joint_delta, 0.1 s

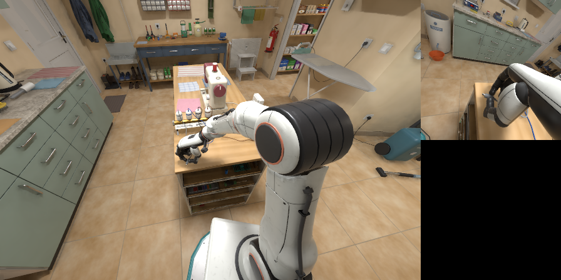R joints -27 17 117 -109 -52 103, 434 360 33, -19 6 -98, 19 98 3, 0, tips 24 51 154, 26 79 157, 9 62 94, -14 59 84, -30 57 76. Torso joints 480. Camera 19 170 686, 67 10 -74, 16 -99 0

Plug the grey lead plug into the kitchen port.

R536479503508488421501t500502499i500497499m500500501r500500501l501500501
